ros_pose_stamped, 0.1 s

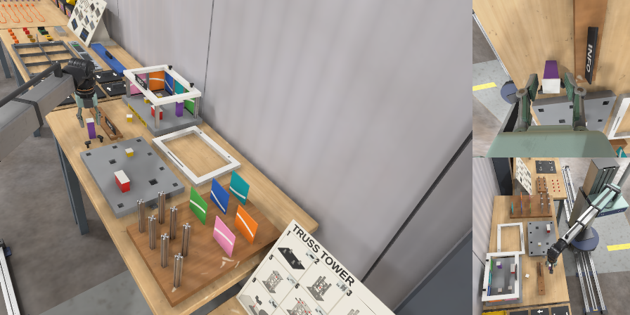R 495 -700 48, 0 0 -100, -33 -94 0, 49. Base. Camera -575 -186 805, 44 -66 -61, -75 -64 15
pose: {position: {x: 0.4951, y: -0.6997, z: 0.0479}, orientation: {x: 0.986, y: -0.169, z: 0.000, w: 0.001}}
gripper: {position: 0.0487}
base: {forward: 0.0000, left: 0.0000, turn_left: 0.000}

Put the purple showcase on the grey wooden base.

pose: {position: {x: 0.4951, y: -0.6996, z: 0.0479}, orientation: {x: 0.986, y: -0.169, z: 0.000, w: 0.001}}
gripper: {position: 0.0187}
